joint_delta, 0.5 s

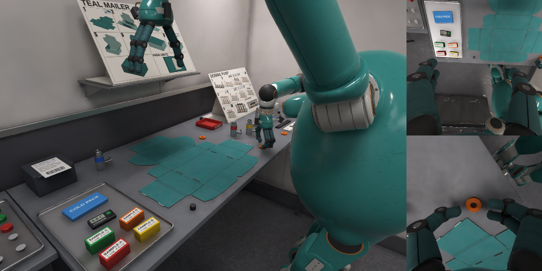R joints 66 51 -68 127 -108 91 127, 319 -129 15, 0 -2 -100, -77 64 -1, 42, tips 0 -30 129, 12 29 130, -12 29 130. L joints -13 145 28 79 -39 95 -78, 396 378 398, 1 1 -100, 0 -100 -1, 126, tips 0 75 145, 12 -74 147, -12 -74 147. Torso joints 486. Base. Camera -78 798 461, 57 -72 -38, -78 -62 0

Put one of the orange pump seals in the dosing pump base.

R485494488490476489494487t500507500i500493500m500493500 B500500500
